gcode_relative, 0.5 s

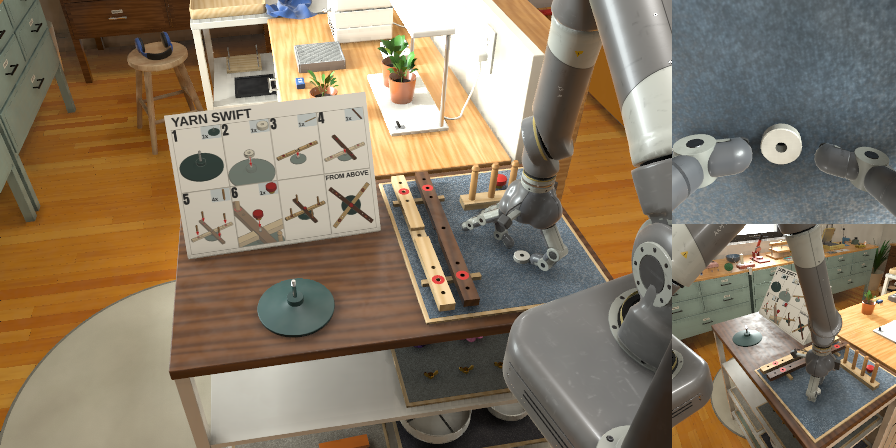R 498 -144 22, 1 0 -100, 95 31 1, 44, tips 0 -35 158, 30 125 157, 0 32 160, -30 125 157. Base. Camera -243 525 885, 73 -26 -64, -37 -93 -4

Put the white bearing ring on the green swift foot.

G91 G1 X0.1 Y0.1 Z-9.6 A0.0 B0.0 C0.0 S41.2
M100 (thumb) 0.0 3.6 -0.8
M100 (middle) 0.0 -2.6 0.3
